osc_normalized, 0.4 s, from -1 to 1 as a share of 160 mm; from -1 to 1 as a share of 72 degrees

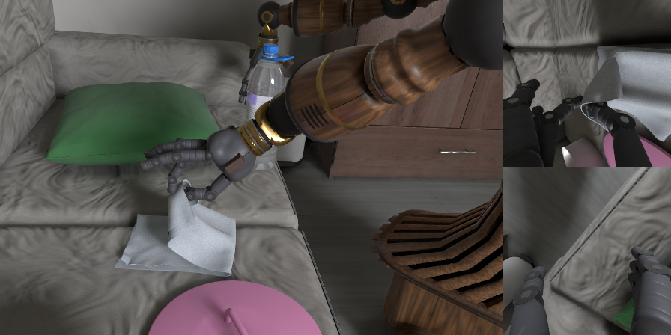R 671 17 100, 0 0 -100, 0 100 0, 126, tips 0 -75 145, 23 74 147, 0 74 147, -23 74 147. L 406 614 121, 54 54 -65, -51 -40 -76, 0, tips 0 7 146, 23 -77 145, 0 -10 148, -23 -78 145. Camera -64 1067 514, 52 -72 -46, -78 -61 9

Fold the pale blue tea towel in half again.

[0.000, 0.000, 0.000, 0.000, 0.000, 0.000, -1.00, 0.000, 0.000, 0.000, 0.000, 0.000, 0.000, 0.000, 0.000, 0.000, 0.000, 0.000, 0.000, 0.193, 0.168, -0.175, -0.176, 0.185, 0.003, 1.00, 0.000, 0.000, 0.000, 0.000, 0.000, 0.000, 0.000, 0.000, 0.000, 0.000, 0.000, 0.000]
